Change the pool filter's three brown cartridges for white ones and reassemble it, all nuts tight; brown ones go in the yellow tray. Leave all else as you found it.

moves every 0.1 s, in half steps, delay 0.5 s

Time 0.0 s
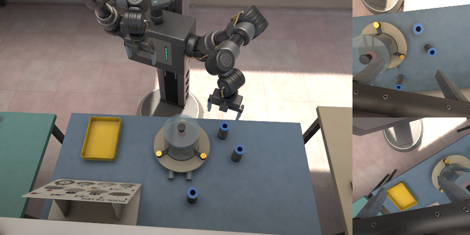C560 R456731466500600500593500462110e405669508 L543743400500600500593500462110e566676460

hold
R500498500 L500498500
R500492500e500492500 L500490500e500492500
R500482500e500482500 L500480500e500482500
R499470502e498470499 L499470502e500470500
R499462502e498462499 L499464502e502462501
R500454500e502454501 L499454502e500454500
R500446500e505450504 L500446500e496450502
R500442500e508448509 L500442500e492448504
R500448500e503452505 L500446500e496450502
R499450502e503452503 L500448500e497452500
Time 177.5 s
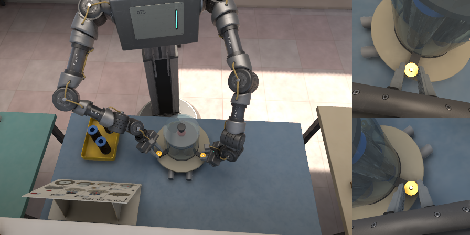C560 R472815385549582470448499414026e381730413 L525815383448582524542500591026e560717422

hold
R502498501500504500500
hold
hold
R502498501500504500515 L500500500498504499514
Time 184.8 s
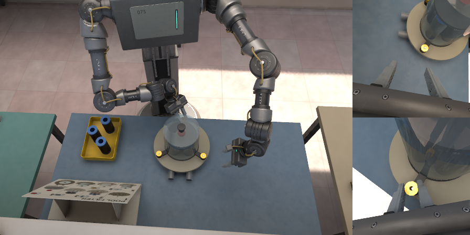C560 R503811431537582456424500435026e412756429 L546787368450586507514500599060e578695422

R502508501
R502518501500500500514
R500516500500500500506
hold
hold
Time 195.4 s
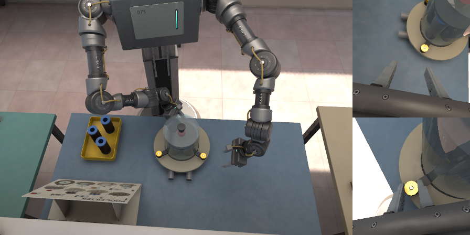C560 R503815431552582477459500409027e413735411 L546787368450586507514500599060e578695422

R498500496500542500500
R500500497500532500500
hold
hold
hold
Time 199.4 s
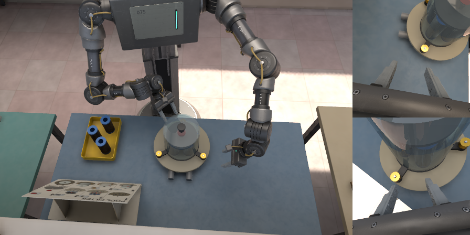C560 R485802431539583460428500430060e397767448 L546787367450586507514500599060e578695422

R411466428505504504500e412410460
R414466428505512504500e423414471
R420468427503516503500e434426483
R432474438502516501500
R450480454502512501500
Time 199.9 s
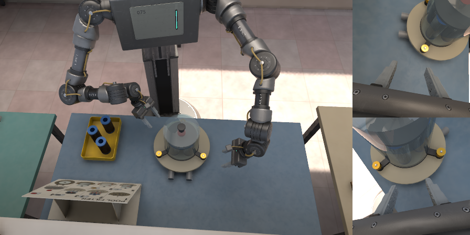C560 R461794417545585472448499415060e370750435 L546787367450586507514500599060e578696422

R472488475
hold
hold
hold
hold
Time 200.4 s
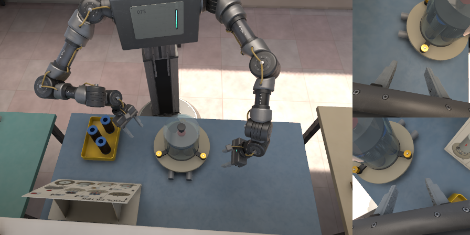C560 R445788403540586470439500420060e357736432 L546787367450586507514500599060e578695422

hold
hold
hold
hold
hold
hold
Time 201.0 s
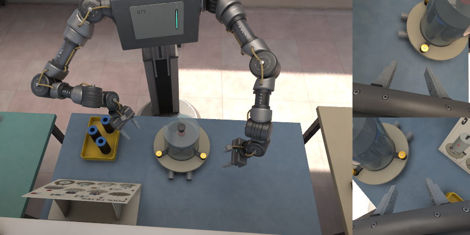C560 R442787401539587469438500421060e354733432 L546787367450586507514500599060e578695422

hold
hold
hold
hold
hold
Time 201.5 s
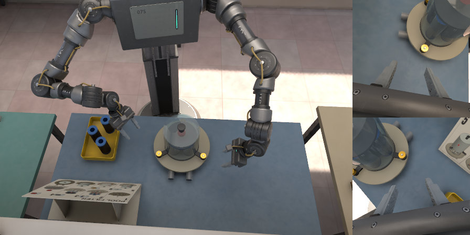C560 R442787401539587469438500421060e354733432 L546787367450586507514500599060e578695422

hold
hold
hold
hold
hold
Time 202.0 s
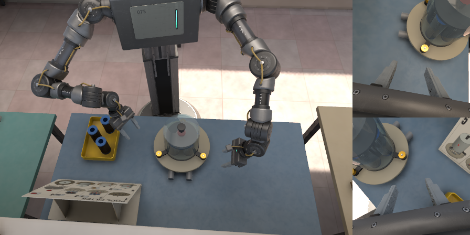C560 R442787401539587469438500421060e354733432 L546787367450586507514500599060e578695422

done
